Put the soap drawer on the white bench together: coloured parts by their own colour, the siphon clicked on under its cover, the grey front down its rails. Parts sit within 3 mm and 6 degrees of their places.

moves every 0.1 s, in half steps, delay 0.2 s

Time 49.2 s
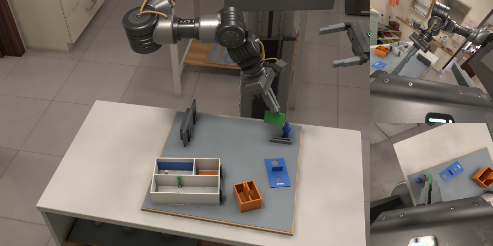C544 R550725494543587476461494408005e460666516 L588691522401507485484473595110e693717572

R417500446500544498500
R415500446502544498500
R413500445499544496500
R413500445499542496500
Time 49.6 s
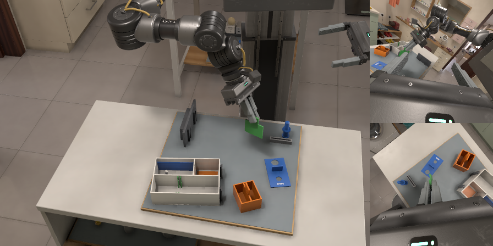C544 R534725484536586465436495423005e450666522 L588691522401507485484473595110e693716572

R413500445499544496500
R415498446500544498500
R415498446498544498500
R413498447496544499500
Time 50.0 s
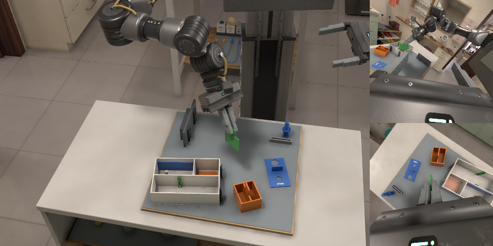C544 R520726474528586457419497441005e443665527 L588691522401507485484473595110e693716572

R413500449497544496500
R413500449497544496500
R413500449498544498500
R415502448498542498500
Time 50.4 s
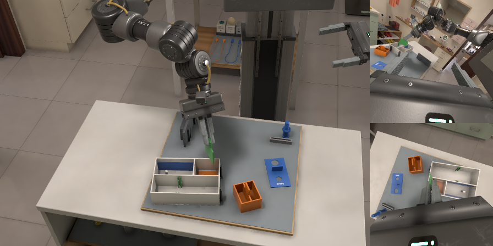C544 R501725463514584448404498471005e439665530 L588691522401507485484473595110e693716572

R425516455498538498500
R439534465498532498500
R462548479498520500500
R482548491
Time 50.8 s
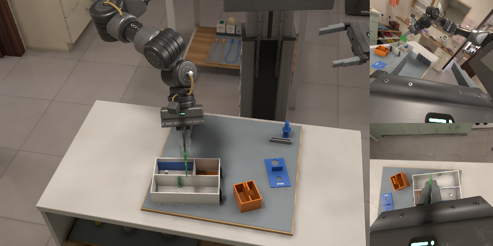C544 R485726453501584446400500498005e438665531 L588691522401507485484473595110e693716572

R496532499500502500500
hold
hold
hold
